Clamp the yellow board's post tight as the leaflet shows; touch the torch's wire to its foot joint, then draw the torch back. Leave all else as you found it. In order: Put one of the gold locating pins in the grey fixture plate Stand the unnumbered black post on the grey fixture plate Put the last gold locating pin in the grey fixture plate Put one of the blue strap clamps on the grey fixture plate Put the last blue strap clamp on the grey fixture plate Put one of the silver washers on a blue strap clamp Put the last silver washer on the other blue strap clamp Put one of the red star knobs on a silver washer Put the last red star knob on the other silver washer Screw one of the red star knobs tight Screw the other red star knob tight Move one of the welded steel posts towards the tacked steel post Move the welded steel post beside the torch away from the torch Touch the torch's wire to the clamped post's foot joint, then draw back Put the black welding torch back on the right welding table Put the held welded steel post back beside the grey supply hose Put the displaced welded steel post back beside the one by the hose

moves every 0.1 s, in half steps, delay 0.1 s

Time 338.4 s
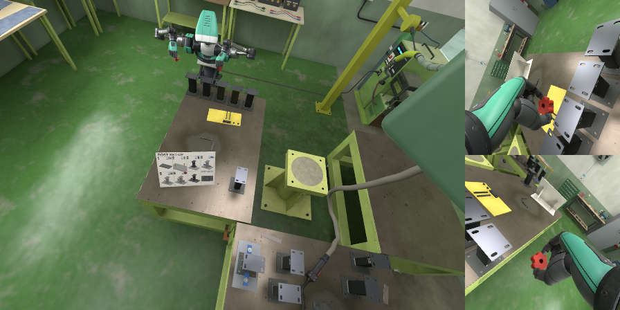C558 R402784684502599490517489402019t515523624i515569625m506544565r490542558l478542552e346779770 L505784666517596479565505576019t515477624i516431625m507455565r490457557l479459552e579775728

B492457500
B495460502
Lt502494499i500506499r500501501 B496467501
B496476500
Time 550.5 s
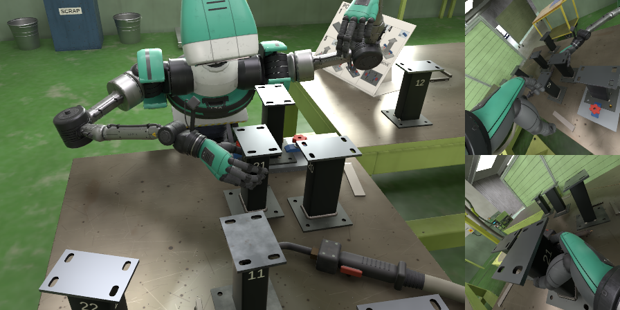C534 R516643461593530523523504403069t507506624i520590627m504591625r488591621l471593608e389646508 L576592516495599491549510587076t515499624i524408625m506407625r490460566l479461560e610616582

R497498503
R497498503
R499498502
R499496502
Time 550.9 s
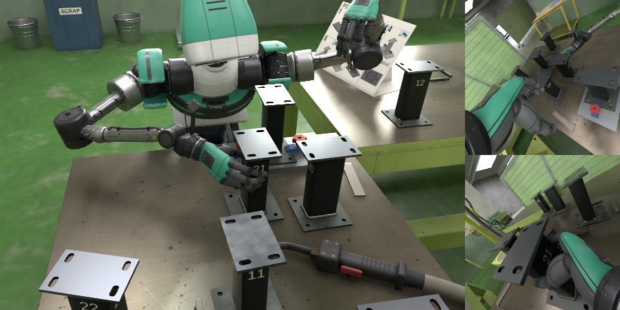C534 R515646461593530523523504403069t507506624i520590627m504591625r488591621l471594608e389647509 L576592516495599491549510587076t515499624i524408625m506407625r490460566l479461560e610616582

R499498502
R497502503
R497506503
R497508503e498500500
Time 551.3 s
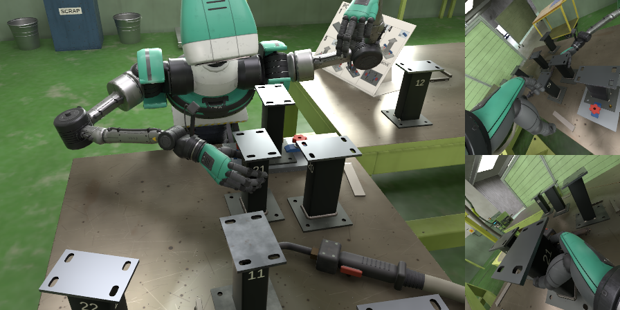C534 R515646461593529523523503403069t509506624i520591627m504591625r488591621l472593608e389648509 L576592517495599491549510587076t515499624i524408625m506407625r490460566l479461560e610616582

R499490502500500500500
R499490502
hold
hold
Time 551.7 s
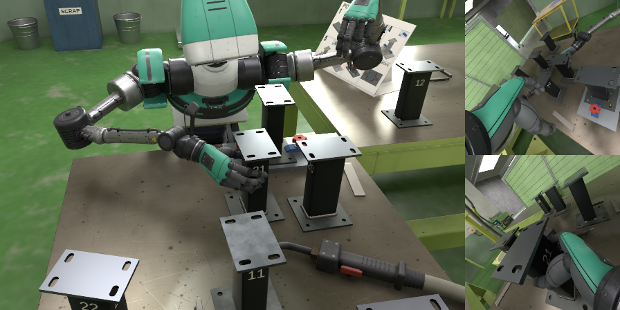C534 R515646461593529523523502403069t509506624i520591627m504591625r488591621l472593608e389648509 L576592516495599491549510587076t515499624i524408625m506407625r490460566l479461560e610616581

R497492503500500502500t507542491l500498501
hold
R499498502t505534495i500489501m500491499r500495500
R499500504502502500500t502513500i500496501m500497500r500498500l500499500
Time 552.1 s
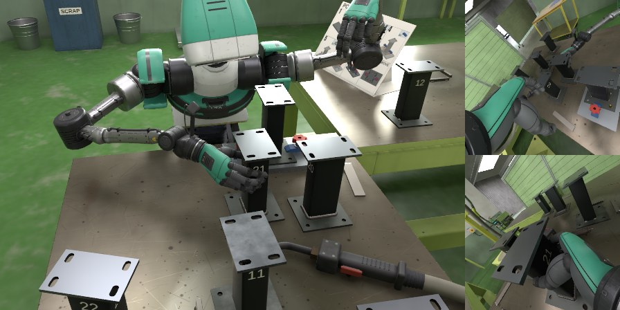C534 R515646461593530523523503403069t508506624i520591627m504591625r488591621l472593608e389647509 L577592517495599491549510587076t515499624i524408625m506407625r490460566l479461560e610616581

R499502504t500499500i500501500m500501500r500501500l501500500
Ri500501500m500501500r500501500l500501500
R497504503t501499500i500501500m500502500r500502500l500502499
R477506498t501499500i500501501m500502500r500503500l500503499
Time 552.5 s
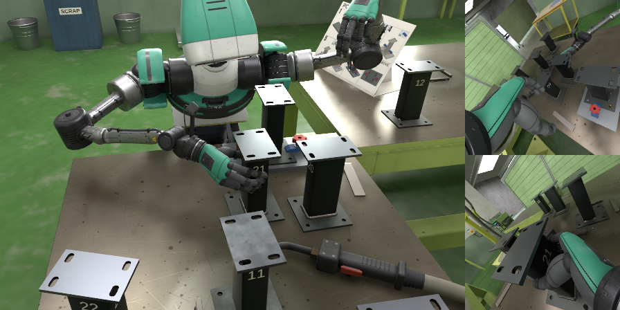C534 R515646461593528523523503403074t508504624i520593626m504592625r488593621l472594607e389648509 L576592517495599491549510587076t515499624i524408625m506407625r490460566l479461560e610616581

R453508494t501495500i500505500m500505500r500505500l500504498
R435508488500500502500t503488499i501509498m500510500r500509500l500508496
R428504485t505485499i501509497m500512500r500511500l500508496
R417494484499498502500t505488499r500509500
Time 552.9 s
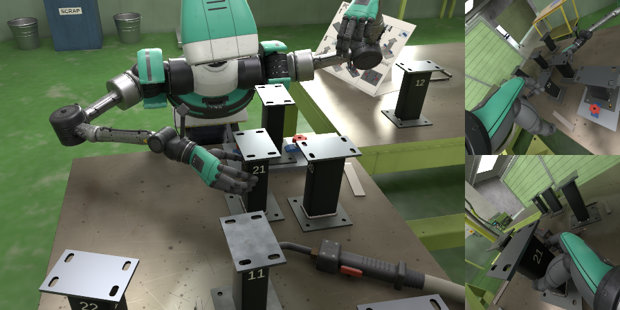C534 R508647460593529523523503403085t509498624i520599626m504598626r488598622l473596606e384647513 L576591517495599491549510587076t515499624i524408625m506407625r490460566l479461560e610616581

R408482489497496503500i500504499l499505497
R420472502487490507500t502499500
R444468516478482512500i500503499
R463464526471476516500
